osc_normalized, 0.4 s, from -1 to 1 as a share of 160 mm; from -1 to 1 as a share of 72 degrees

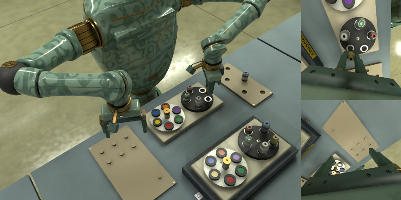R 431 -299 1042, 0 0 -100, -49 -87 0, 108. L 403 100 948, 0 0 -100, -87 50 0, 23. Camera 936 -494 1764, -58 34 -74, 58 81 -8

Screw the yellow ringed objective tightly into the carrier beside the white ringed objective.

[0.000, 0.000, 0.000, 0.000, 0.000, 0.000, -0.96, 0.007, -0.017, -0.116, 0.000, 0.000, 0.000, 0.71]
